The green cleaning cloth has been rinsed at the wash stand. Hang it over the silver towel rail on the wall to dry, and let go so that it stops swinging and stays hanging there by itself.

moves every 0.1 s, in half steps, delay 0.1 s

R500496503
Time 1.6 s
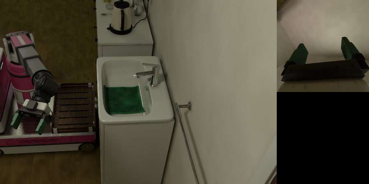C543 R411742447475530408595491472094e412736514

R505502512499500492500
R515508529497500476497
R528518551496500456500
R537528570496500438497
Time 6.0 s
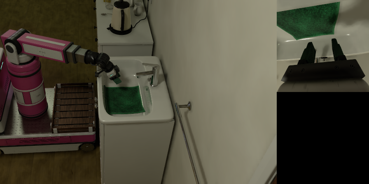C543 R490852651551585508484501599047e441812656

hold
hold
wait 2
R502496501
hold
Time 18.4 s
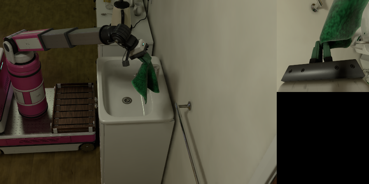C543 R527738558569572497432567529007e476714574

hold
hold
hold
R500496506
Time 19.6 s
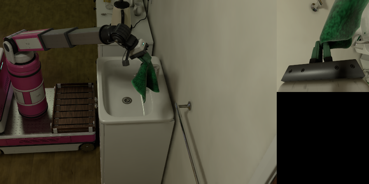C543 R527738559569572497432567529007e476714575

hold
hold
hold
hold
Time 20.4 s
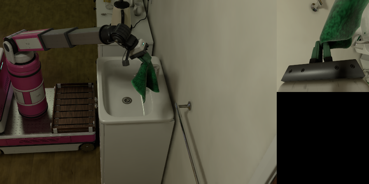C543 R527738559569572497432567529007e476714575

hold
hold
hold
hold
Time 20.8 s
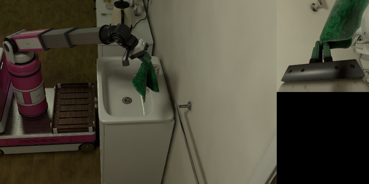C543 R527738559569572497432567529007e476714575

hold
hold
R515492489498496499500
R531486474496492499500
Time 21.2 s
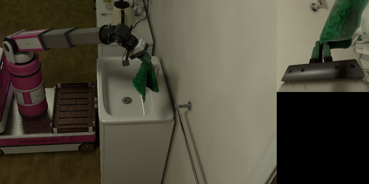C543 R527738559569572497432567529007e476714575

R554480454491484498500
R571474440488480495500
R584468428487476494500
R590464424487474494500
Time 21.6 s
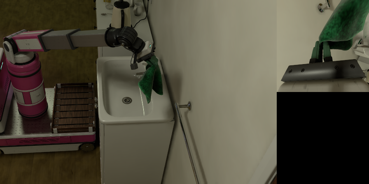C543 R537735550571570500431570519007e485711564

R590466424488476492500
R588470426488478492500
R586476429488482492500
R585480436491484492500
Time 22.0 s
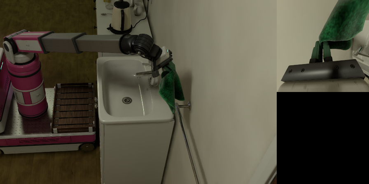C543 R558728531574567507433574499007e506705541

R584488443495490493500
R580498448497496495500
R570518447
R554536447500500497500
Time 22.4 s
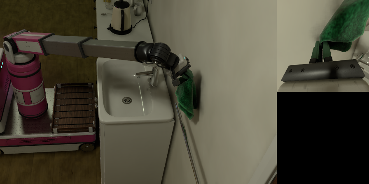C543 R575728519576564509437577492007e521706528

R532554445
R515568447500500500500
R505574449500500503495
R501574450
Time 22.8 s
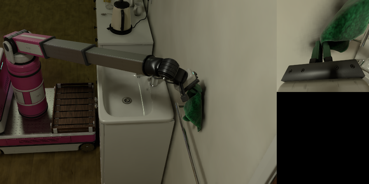C543 R581738508577563510437577492007e525715520

R480570456499500504500
R455562466498500506500
R436554479499500507500
R430550489499500507500
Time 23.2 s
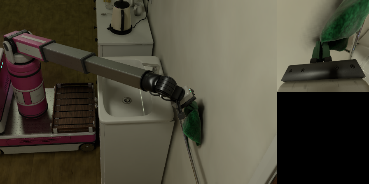C543 R575755498574566510434575492004e520731510

R433556495498500509500
R443566495498500511500
R462576498498500511500
R479582500499500510500
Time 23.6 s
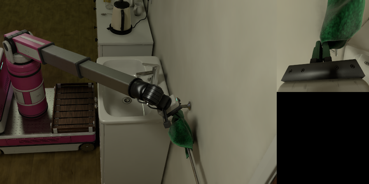C543 R563766497571570509431571491004e511738510

R492580501498500509500
R499572502498500509500
R503564503498500509500
R507554504499500507500
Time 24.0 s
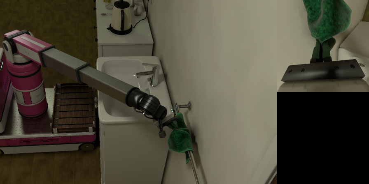C543 R560783496566574508426567491004e510752510

R510546504500500506500
R509538502500500506500
R506520502
hold
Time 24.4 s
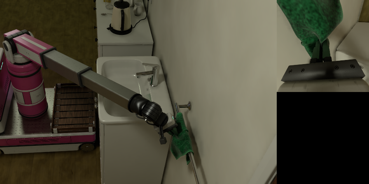C543 R562794496563577508423564491004e513761510

R500498503
hold
hold
hold
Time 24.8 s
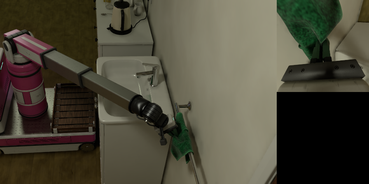C543 R562795497563577508423563491004e514761510

hold
hold
hold
hold
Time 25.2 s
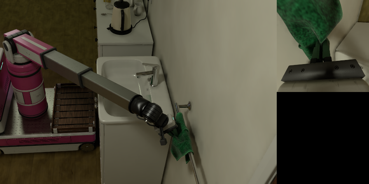C543 R562795497563577508423563491004e514761510

hold
hold
hold
hold
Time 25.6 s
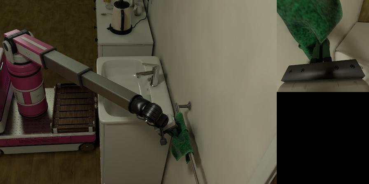C543 R562795497563577508423563491004e514761510

hold
hold
hold
hold
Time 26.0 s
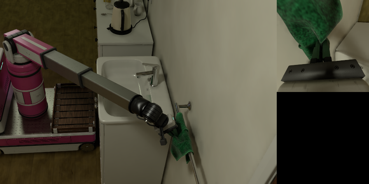C543 R562795497563577508423563491004e514761510

hold
hold
hold
hold
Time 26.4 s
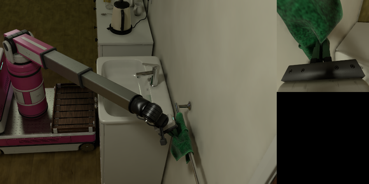C543 R562795497563577508423563491004e514761510

hold
hold
R500496503499500502527
hold
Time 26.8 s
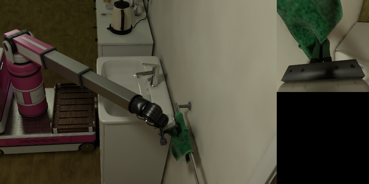C543 R562795497563577508423563491004e514761510

hold
hold
hold
hold
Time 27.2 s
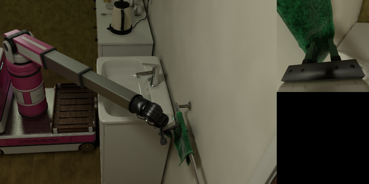C543 R562795497562578508423563490031e514761510

R497496500500500500508
R482494500
R463492500500500500510
R442486503
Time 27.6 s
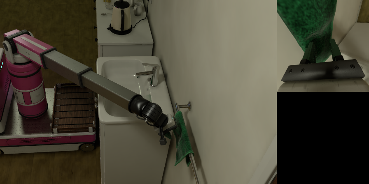C543 R560795496562578508423563490049e510761510

R428478506500500500509
R412468513
R401462520500500500508
R398460523
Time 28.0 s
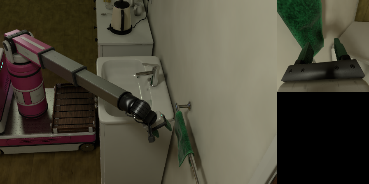C543 R546791497562578508423563490058e499758512

R404460522500500500503
R425468517
R448478513
R475488507
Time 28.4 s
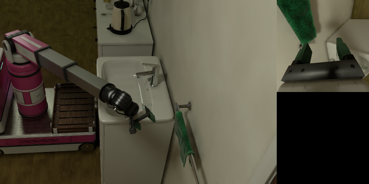C543 R527784501563578508423563491069e480752516

hold
hold
hold
R500496503
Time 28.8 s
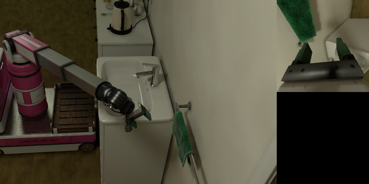C543 R524783502562578508423563491069e477751517

hold
R499494502
hold
hold
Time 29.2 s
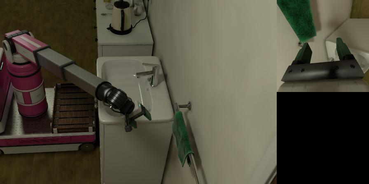C543 R523782502562578508423563491069e477750517

hold
hold
hold
hold
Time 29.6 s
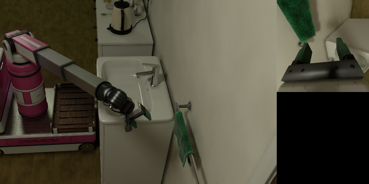C543 R523782502562578508423563490069e477750517

hold
hold
hold
hold
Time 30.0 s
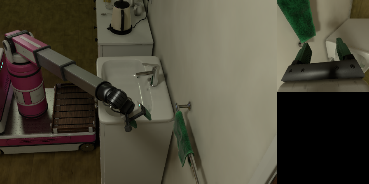C543 R523782502562578508423563490069e477750517

hold
hold
hold
hold
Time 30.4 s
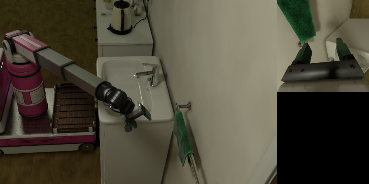C543 R523782502562578508423563490069e477750517

hold
hold
hold
hold
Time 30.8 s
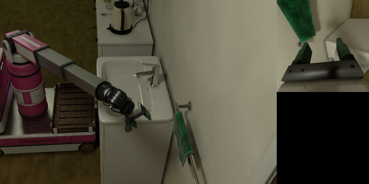C543 R523782502562578508423563490069e477750517

done
